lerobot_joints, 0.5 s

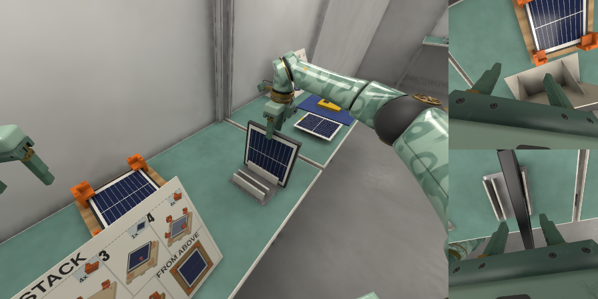R joints 89 39 -82 62 -133 114 -48, 578 -329 238, 0 -1 -100, 55 -84 0, 56. L joints 114 57 -105 101 138 -111 78, 457 315 315, 0 0 -100, -1 -100 0, 77. Torso joints 430. Base. Camera 119 -22 615, 72 -20 -66, -26 -96 0
{"right_j1.pos": 88.9, "right_j2.pos": 38.8, "right_j3.pos": -82.0, "right_j4.pos": 62.5, "right_j5.pos": -133.4, "right_j6.pos": 114.1, "right_j7.pos": -47.7, "right_grip.pos": 51, "left_j1.pos": 114.5, "left_j2.pos": 57.1, "left_j3.pos": -104.8, "left_j4.pos": 100.8, "left_j5.pos": 137.6, "left_j6.pos": -110.8, "left_j7.pos": 77.7, "left_grip.pos": 70, "t1.pos": 430.1, "forward.pos": 0.0, "left.pos": 0.0, "turn_left.pos": 0.0}

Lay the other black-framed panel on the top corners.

{"right_j1.pos": 84.2, "right_j2.pos": 38.8, "right_j3.pos": -80.9, "right_j4.pos": 62.4, "right_j5.pos": -133.1, "right_j6.pos": 109.0, "right_j7.pos": -45.2, "right_grip.pos": 51, "left_j1.pos": 114.5, "left_j2.pos": 57.1, "left_j3.pos": -104.8, "left_j4.pos": 100.8, "left_j5.pos": 137.6, "left_j6.pos": -110.8, "left_j7.pos": 77.8, "left_grip.pos": 70, "t1.pos": 430.1, "forward.pos": 0.0, "left.pos": 0.0, "turn_left.pos": 0.0}
